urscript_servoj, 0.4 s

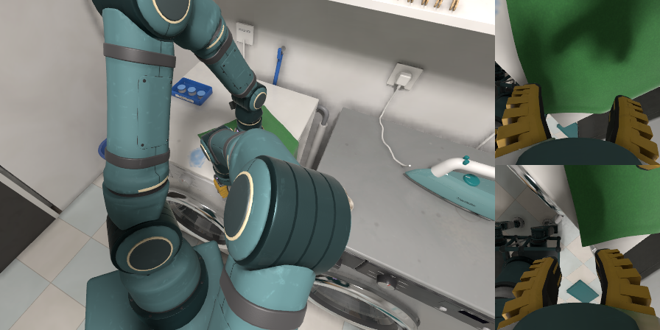R joints -55 64 19 94 -45 48 -1, 265 327 75, 14 3 -99, 96 24 14, 41. L joints 12 13 -30 126 -15 29 65, 348 438 95, 2 -1 -100, 100 6 2, 70. Torso joints 105. Camera 179 -33 687, 19 55 -81, 95 -31 1
servoj([-0.9682, 1.1203, 0.3353, 1.6446, -0.7904, 0.8375, -0.0117]) # right
rq_move(134) # right
servoj([0.2105, 0.2340, -0.5217, 2.1951, -0.2669, 0.5136, 1.1414]) # left
rq_move(52) # left
set_torso([0.105])

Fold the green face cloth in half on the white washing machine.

servoj([-0.9652, 1.1162, 0.3340, 1.6504, -0.7917, 0.8305, -0.0093]) # right
rq_move(139) # right
servoj([0.4794, 0.2094, -0.5421, 2.1618, -0.1321, 0.4877, 0.8333]) # left
rq_move(55) # left
